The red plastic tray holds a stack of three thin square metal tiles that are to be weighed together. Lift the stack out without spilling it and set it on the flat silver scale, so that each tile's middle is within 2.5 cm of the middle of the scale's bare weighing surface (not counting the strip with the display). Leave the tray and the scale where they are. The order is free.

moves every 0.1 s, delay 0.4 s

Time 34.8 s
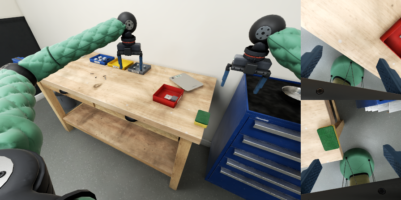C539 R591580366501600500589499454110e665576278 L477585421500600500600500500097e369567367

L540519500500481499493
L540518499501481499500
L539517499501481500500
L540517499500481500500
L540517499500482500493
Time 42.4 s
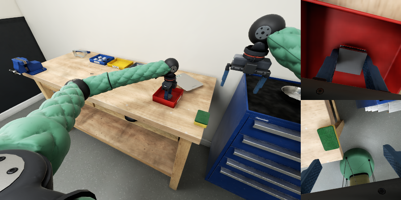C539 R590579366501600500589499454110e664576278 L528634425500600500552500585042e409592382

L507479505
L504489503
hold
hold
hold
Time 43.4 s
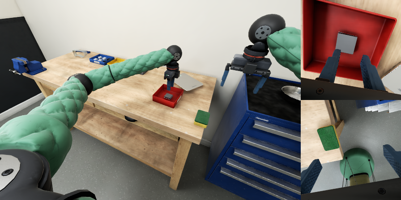C539 R590579365501600500589499454110e664576278 L531620428500600500552500585030e414587385

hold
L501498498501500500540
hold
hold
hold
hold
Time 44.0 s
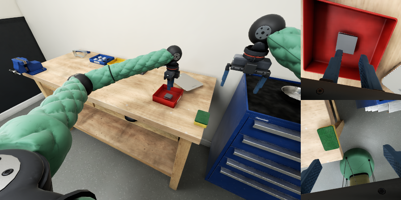C539 R590579365501600500589499454110e664576278 L531620427500600500552500585030e413587385

hold
L499504497
L497513495500499500500
L495523494e499510497
L496530493500499500500e500512497
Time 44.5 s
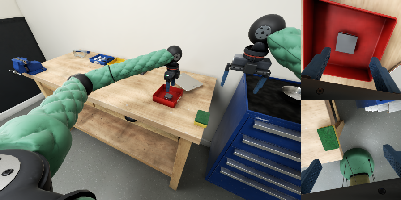C539 R590579366501600500589499454110e664576278 L531620427500600501552499585070e413587385

L498529494500499500500
L500523496
L500513498
L500506498
hold
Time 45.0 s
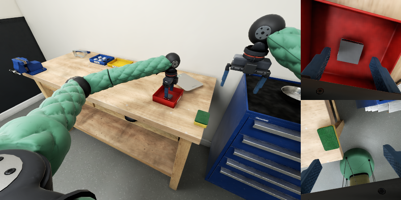C539 R590579366501600500589499454110e664576278 L529632425500600500551500586070e410591383

hold
L501498499500500500460
hold
hold
hold
hold
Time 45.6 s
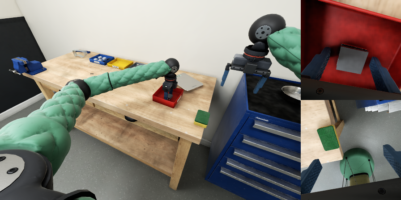C539 R590579366501600500589499454110e664576278 L529636425500600500550500586070e410593382

hold
L500497498
L501491499
L501483500
L503472501
L504466502
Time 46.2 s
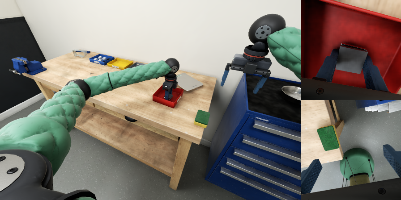C539 R590579366501600500589499454110e664576278 L529636425500600500550500586042e410593382

L506466504
L507473506e516489507
L505484504
hold
hold
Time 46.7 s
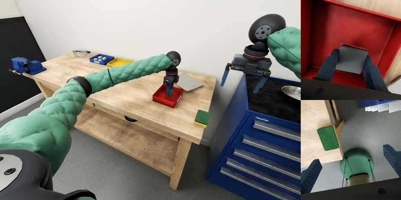C539 R590579365501600500589499454110e664576278 L530623427500600500550500586042e413589384

hold
hold
L508498507
L518498517
L528498528
L535498536
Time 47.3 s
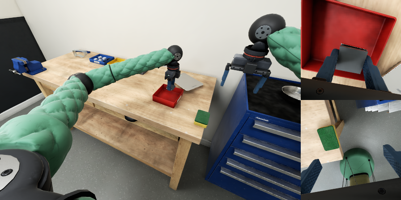C539 R590579365501600500589499454110e664576278 L532620428500600500550500586042e414586385

L537497539e556492509
L538496540e560489508
L538495541e563487506
L537497539
L536498538
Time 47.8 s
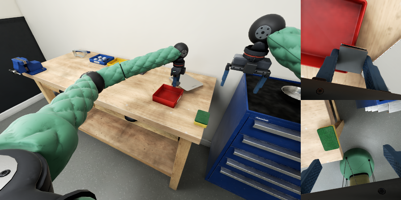C539 R590579366501600500589499454110e664576278 L545620443500600499550501586042e432585388

L533503534
L525512526
L515520517
L507523509
R498498499 L503521503
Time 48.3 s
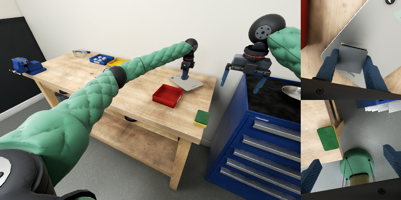C539 R590579365501600500589499454110e664576278 L563620463500600499550501586042e460579390

L500517500
L499512499
L500505499
hold
hold
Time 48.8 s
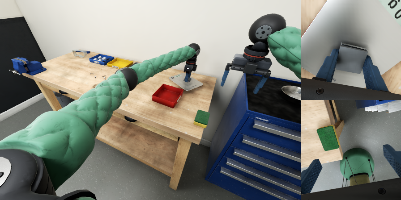C539 R590579365501600500589499454110e664576278 L568631468500600500550500586042e468582388

R500499499
L499500499500500500527
hold
hold
hold
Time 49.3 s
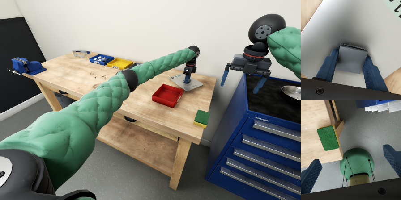C539 R590579365501600500589499454110e664576278 L568633468500600500550500586042e469583388

hold
hold
L499498498
L499490498e513494499
L498480497e510489500
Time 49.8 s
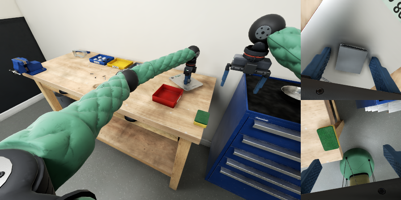C539 R590580365501600500589499454110e664576278 L568633468500600500550500586069e469583388

L496464493e505485502
L493456488e499487502
L490453481e493487504
L488456477
R499498499 L488464478
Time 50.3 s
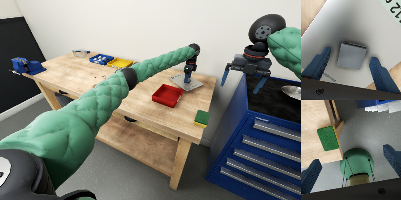C539 R590580365501600500589499454110e664576278 L567626467500600500550500586069e466579389

L490473483
L494485490
hold
hold
hold
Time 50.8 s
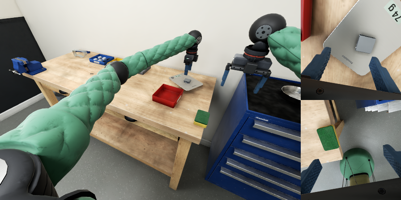C539 R590579365501600500589499454110e664576278 L562606458500600501550499586069e456574391

hold
hold
hold
L499498499
hold
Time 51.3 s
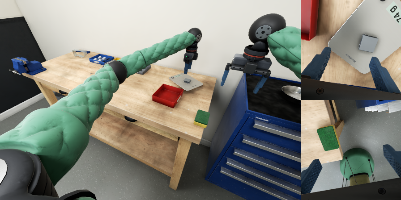C539 R590579365501600500589499454110e664576278 L562605457500600500550500586069e455573391

hold
hold
hold
hold
hold
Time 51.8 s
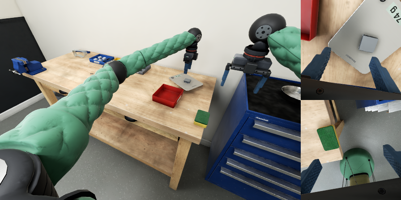C539 R590579365501600500589499454110e664576278 L562605457500600500550500586069e455573391

done
